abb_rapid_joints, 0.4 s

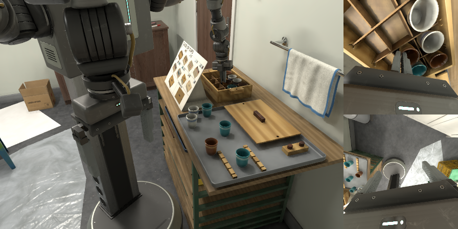R joints 113 34 -108 97 -83 18 151, 544 -275 431, 0 0 -100, 0 -100 0, 110. L joints 53 92 -142 82 4 8 12, 92 727 77, 10 3 -99, 97 23 10, 4. Torso joints 881. Base. Camera 863 -449 718, -62 58 -53, 71 70 -7
T_ROB_R: MoveAbsJ [113.2,33.9,-107.8,96.9,-83.4,18.5,151.0], vmax, fine, tool0;
T_ROB_R: g_MoveTo 110.0;
T_ROB_L: MoveAbsJ [53.0,92.1,-141.6,81.7,4.4,8.0,12.5], vmax, fine, tool0;
T_ROB_L: g_MoveTo 4.5;
Set_torso [881.3];
Set_base [0.0,0.0,0.0];

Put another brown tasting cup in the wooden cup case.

T_ROB_L: MoveAbsJ [52.4,91.1,-142.3,81.1,5.7,8.0,13.4], vmax, fine, tool0;
T_ROB_L: g_MoveTo 0.0;
Set_base [0.0,0.1,0.0];
